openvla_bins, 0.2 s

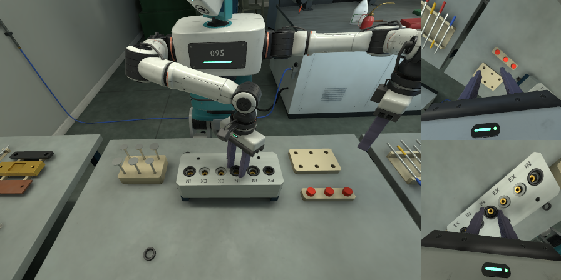R 84 93 651, -1 75 66, -64 -51 57, 40. L 453 -2 576, 7 70 71, -69 54 -47, 55. Base. Camera 664, -7 -70 -71

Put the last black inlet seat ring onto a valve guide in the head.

128 128 128 128 128 128 104 128 128 128 128 128 128 110 128 128 128
